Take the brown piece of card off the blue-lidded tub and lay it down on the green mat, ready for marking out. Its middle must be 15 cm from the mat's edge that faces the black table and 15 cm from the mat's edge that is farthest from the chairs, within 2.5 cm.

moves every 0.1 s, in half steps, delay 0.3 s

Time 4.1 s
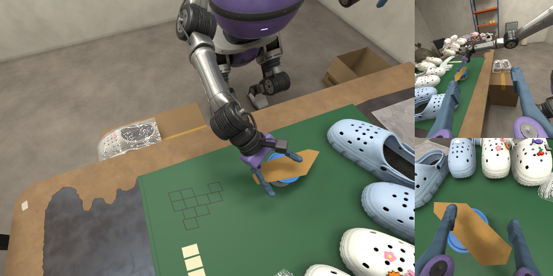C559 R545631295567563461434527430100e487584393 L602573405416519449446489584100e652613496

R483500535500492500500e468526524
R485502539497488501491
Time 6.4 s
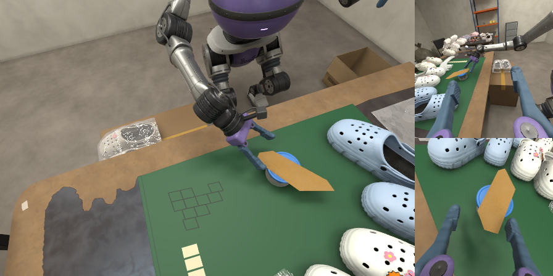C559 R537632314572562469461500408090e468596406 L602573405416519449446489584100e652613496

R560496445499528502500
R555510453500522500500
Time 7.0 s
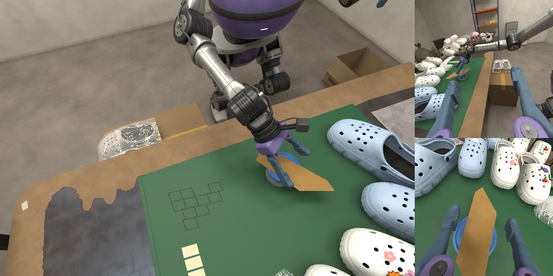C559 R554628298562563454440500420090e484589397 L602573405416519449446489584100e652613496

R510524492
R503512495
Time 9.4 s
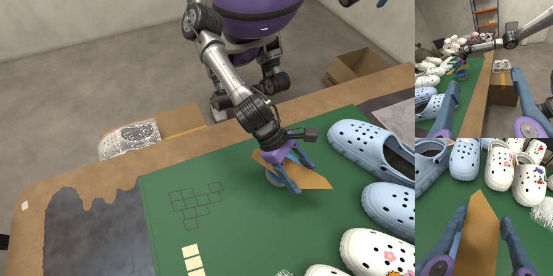C559 R554627292561563452438500421067e492584393 L602573405416519449446489584100e652613496

R476498493500506500500e491508506
R448496484498512499500
R426494478498518499500
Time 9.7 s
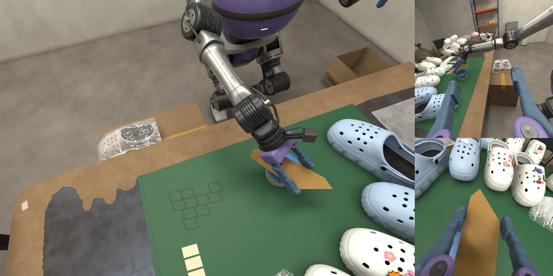C559 R554627292561563452438500421067e491583393 L602573405416519449446489584100e652613496

R413492474497524498500
R409494473497530498500
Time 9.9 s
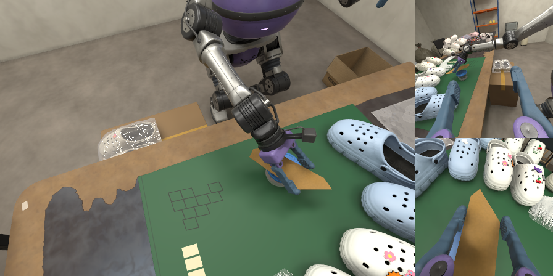C559 R552626292560563451437500423067e491584393 L602573405416519449446489584100e652613496

R405496473497534498500
R406498474496534499500
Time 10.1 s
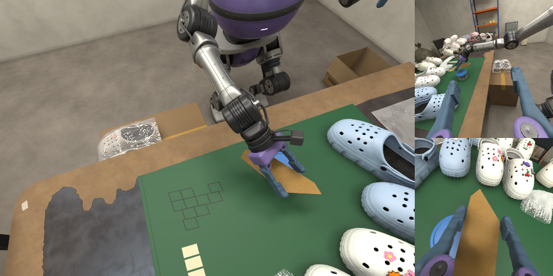C559 R544626289557563447432500427067e487585394 L602573405416519449446489584100e652613496

R407500472496534499500
R407500472497534498500
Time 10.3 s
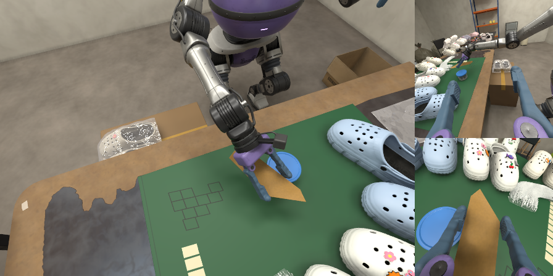C559 R534625286551562440424500435067e481586395 L602573406416519449446489584100e652613496

R405500473497534498500
R408502475497532498500e491502503
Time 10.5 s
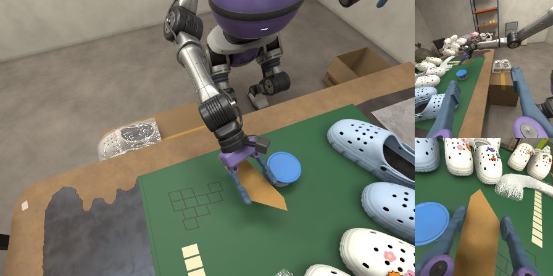C559 R524625283543560433416499445067e476587397 L602573405416519449446489584100e652613496

R412504476497528498500
R424504479497522501500
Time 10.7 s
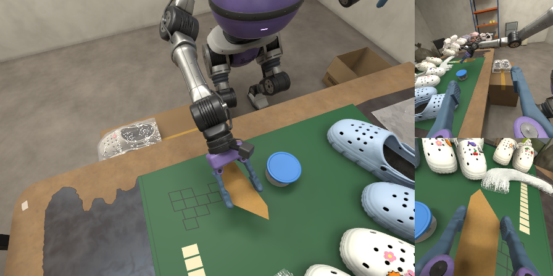C559 R514625280535559427410499457067e474587397 L602573405416519449446489584100e652613496

R435502482497516501500
R450502485
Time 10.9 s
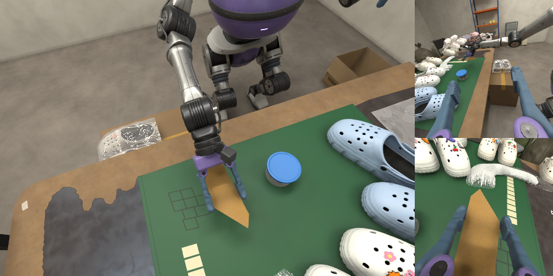C559 R503625277526558423405500468067e472587398 L602573405416519449446489584100e652613496

R462502488
R479500495
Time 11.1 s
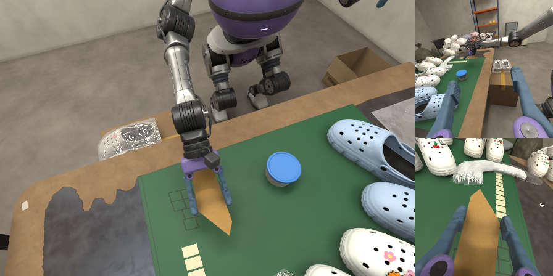C559 R495625274520557420403500476067e471586397 L602573405416519449446489584100e652613496

R493500500500502500500
hold
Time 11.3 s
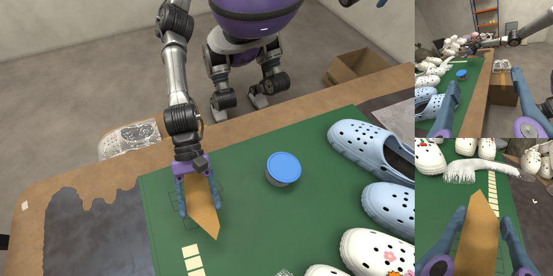C559 R489626273517557419402500479067e471584396 L602573405416519449446489584100e652613496

hold
hold
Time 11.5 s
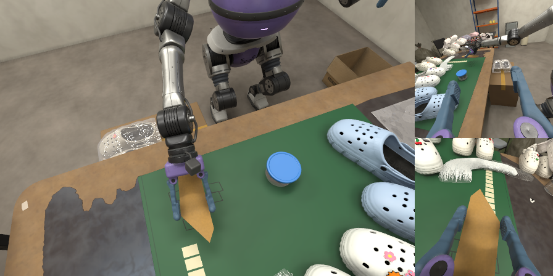C559 R486626272517557419402500479067e471583396 L602573405416519449446489584100e652613496

R501508498e503508499 L500510500e500508500
R501524498e503524499 L500524500e500524500
